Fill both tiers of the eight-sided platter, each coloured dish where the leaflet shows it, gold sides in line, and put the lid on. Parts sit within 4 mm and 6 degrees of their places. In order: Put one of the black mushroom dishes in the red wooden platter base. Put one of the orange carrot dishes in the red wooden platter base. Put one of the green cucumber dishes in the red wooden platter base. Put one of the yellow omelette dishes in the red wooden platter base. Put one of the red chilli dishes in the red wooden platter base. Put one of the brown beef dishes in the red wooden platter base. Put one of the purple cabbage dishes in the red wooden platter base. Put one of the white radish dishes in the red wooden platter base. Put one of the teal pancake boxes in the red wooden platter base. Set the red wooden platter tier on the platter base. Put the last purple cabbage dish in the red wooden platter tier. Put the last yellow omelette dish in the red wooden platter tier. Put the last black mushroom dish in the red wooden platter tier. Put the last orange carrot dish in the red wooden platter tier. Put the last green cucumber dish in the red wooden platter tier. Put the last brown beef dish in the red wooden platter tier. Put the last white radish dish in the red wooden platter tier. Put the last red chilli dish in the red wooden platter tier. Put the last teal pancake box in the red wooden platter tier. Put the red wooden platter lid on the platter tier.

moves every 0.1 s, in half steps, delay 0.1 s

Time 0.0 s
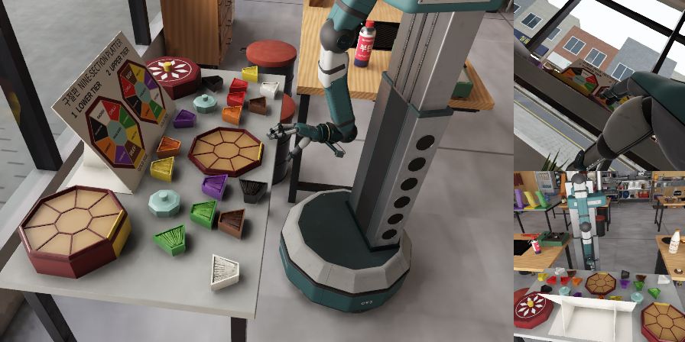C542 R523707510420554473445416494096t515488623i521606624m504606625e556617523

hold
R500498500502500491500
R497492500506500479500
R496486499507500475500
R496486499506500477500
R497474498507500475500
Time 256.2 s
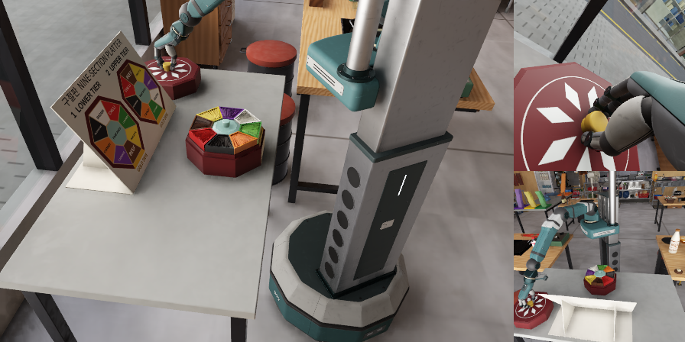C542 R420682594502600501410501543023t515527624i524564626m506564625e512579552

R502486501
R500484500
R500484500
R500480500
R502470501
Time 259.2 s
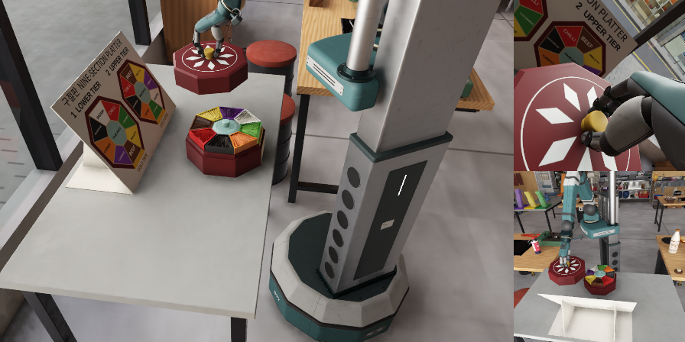C542 R466642540502600505401501517022t515527624i525564625m507564625e544518524

R544498407501476498500
R534500412501476498500
R525500415501476498500
R515498417501476498500
R506498418501476498500
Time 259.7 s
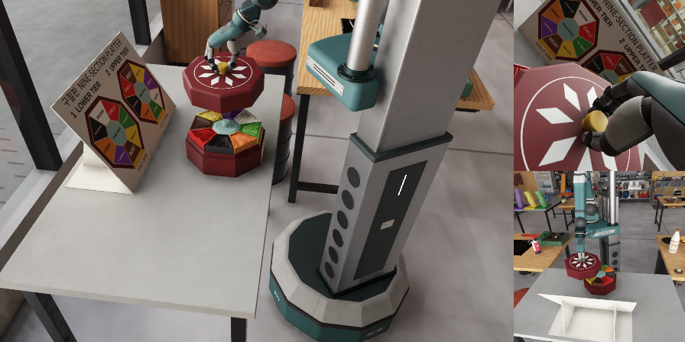C542 R478642516501600508400501493022t515527624i525564625m507564625e551513515

R505502420501476498500
R504506424501478498500
R505508430501480498500
R506510441500482500500t504526492
R506510454502486501500
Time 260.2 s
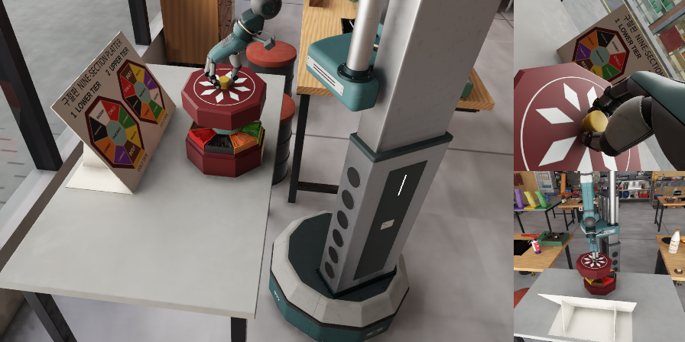C542 R479644499500600510403503476022t515527624i525564625m507564625e550514510

R506510469500492500500
R505506481500496500500
R502502488
hold
R500498500500500500500
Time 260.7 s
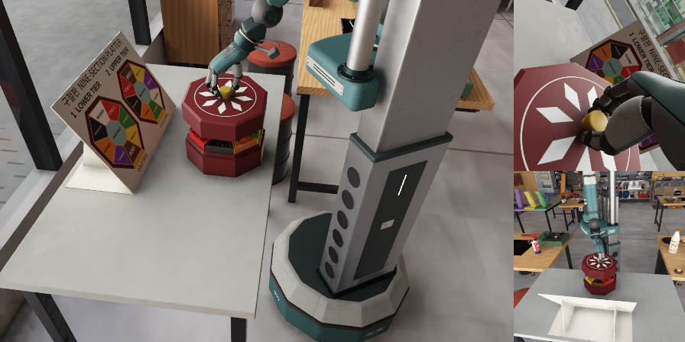C542 R480646492499599510405502468022t516527624i525564625m507564625e548515507

hold
R500500500
R501512498
R501526498
R502532501500502500500
R500528500
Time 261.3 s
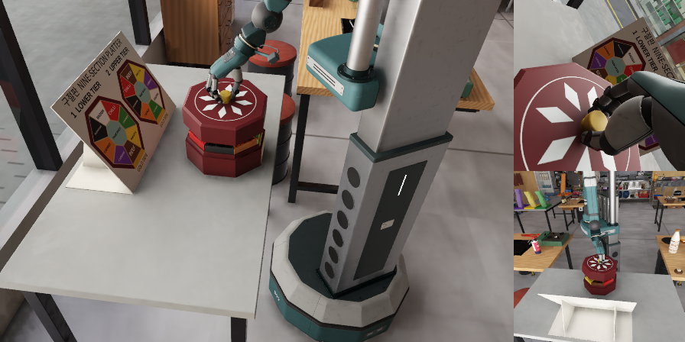C542 R480650491499599510405503468022t516527624i525564625m507564625e545517506

R503526500
R501526498500500500500
R500524500
R500524500
R502524501
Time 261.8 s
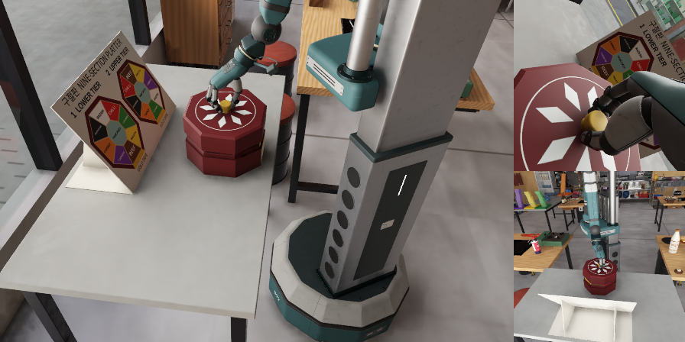C542 R480658491499600510405502469022t516527624i525564625m507564625e538521505

R502522501
R500516503
R499510504500502500500
R499508504
R501508506
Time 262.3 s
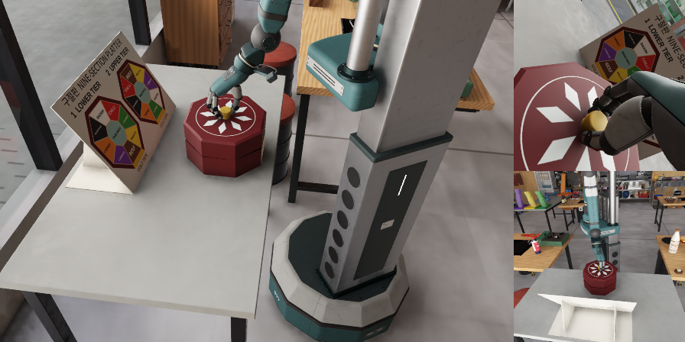C542 R480663492500600510405503470022t516527624i525564625m507564625e533525504

R501508506
R499510507
R499510507500502500500
R501512508
hold
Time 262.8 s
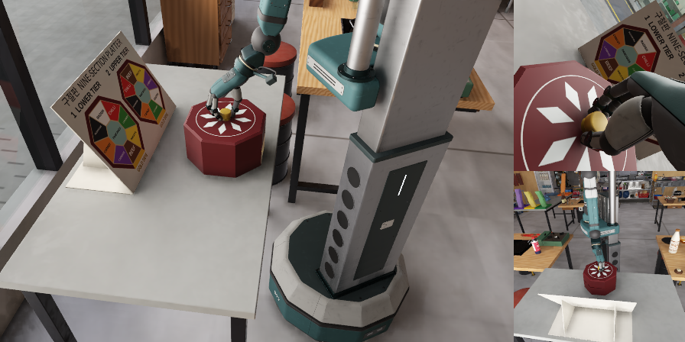C542 R480664492499600509404502471022t515527625i525563625m507564625e532526504

R501510508
R501508506503498500500
hold
R501508506t503521494i498491498m499491496
Rt501507499i499497500m500497499
Rt500499500i500501500m500501500
Rt501497500i501504500m501503500
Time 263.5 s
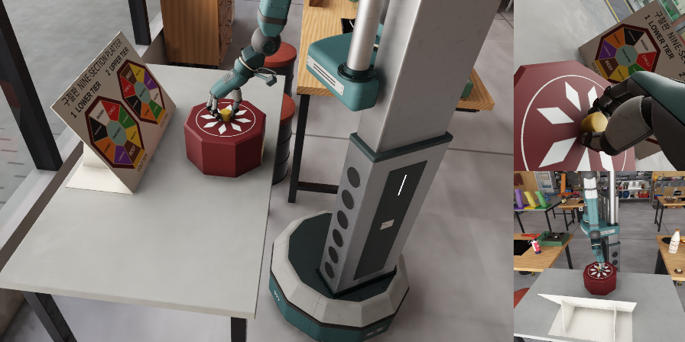C542 R480665492499600509404501471023t515525625i524563625m506564625e531527504

Rt501496499i501506500m500505499
R501506508t501496500i500510501m500507500
Rt501496500i500511502m500505500
Ri499512502
R499506504t500499500i499512502
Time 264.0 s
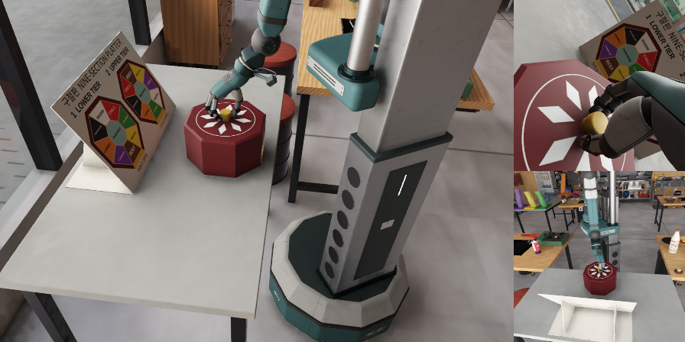C542 R480665493499600510405502470033t515521625i524566624m506571625e531527504

Rt500501500i499512502
Ri500512502
Ri500512502
Rt499501500
R498506506i501512501
R498494506
R499480504t500494500i502517500m500506500
